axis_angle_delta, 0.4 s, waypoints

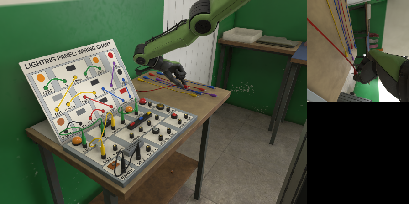R 261 -472 916, -53 54 -66, -73 -68 3, 0, tips 15 37 124, 16 59 126, 6 45 62, -10 43 55. Camera 559 436 1332, -16 -87 -47, -98 18 1

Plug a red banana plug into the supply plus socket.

position: -0.1 0.1 2.0; rotation: -0.04 -1.00 -0.04 0.6; gripper: 0.0; thumb: 0.1 1.3 -0.4; index: 0.2 -1.5 -0.5; middle: 0.0 0.0 0.0; ring: 0.0 -0.1 0.0
